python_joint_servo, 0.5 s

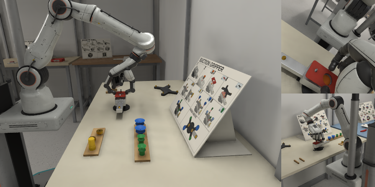R joints -3 25 94 -42 122 142, 484 3 926, -1 -3 -100, -100 0 1, 27, tips 24 33 155, 24 98 157, 9 64 89, -15 60 80, -31 59 72. Torso joints 455. Base. Camera 559 -977 1253, 3 95 -31, 100 -4 -2
arm.servo_j([-0.056, 0.431, 1.649, -0.726, 2.134, 2.472])
arm.gripper.move(0.027)
arm.move_thumb(0.024, 0.033, 0.155)
arm.move_index(0.024, 0.098, 0.157)
arm.move_middle(0.009, 0.064, 0.089)
arm.move_ring(-0.015, 0.060, 0.080)
arm.move_little(-0.031, 0.059, 0.072)
torso.move(0.455)
base.move(0.000, 0.000, 0.000)

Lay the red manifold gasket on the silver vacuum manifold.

arm.servo_j([-0.056, 0.437, 1.659, -0.710, 2.108, 2.486])
arm.gripper.move(0.030)
arm.move_thumb(0.024, 0.031, 0.155)
arm.move_index(0.024, 0.101, 0.156)
arm.move_ring(-0.015, 0.059, 0.080)
